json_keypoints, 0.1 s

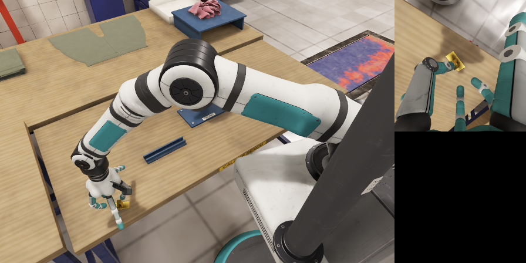R 345 563 78, 0 0 -100, 15 99 0, 49, tips 0 -33 147, 112 -37 130, 19 26 147, -19 26 147, -113 -37 129. Base. Camera -167 412 892, 64 -20 -74, -32 -95 -2
{"arm": {"points": [344.6, 562.9, 197.5, 339.4, 528.8, 77.5, 350.0, 597.0, 77.6], "thumb": [0.0, -32.6, 146.6], "index": [112.5, -36.7, 129.5], "middle": [19.1, 26.1, 146.8], "ring": [-18.9, 26.4, 147.0], "little": [-112.8, -36.6, 129.2]}, "base": [0.0, 0.0, 0.000]}

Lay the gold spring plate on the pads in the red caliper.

{"arm": {"points": [348.9, 556.5, 198.4, 343.3, 522.4, 78.4, 354.8, 590.6, 78.4], "thumb": [0.0, -32.2, 146.6], "index": [111.9, -36.2, 130.2], "middle": [19.2, 26.2, 146.8], "ring": [-18.9, 26.6, 146.9], "little": [-113.9, -36.6, 128.2]}}
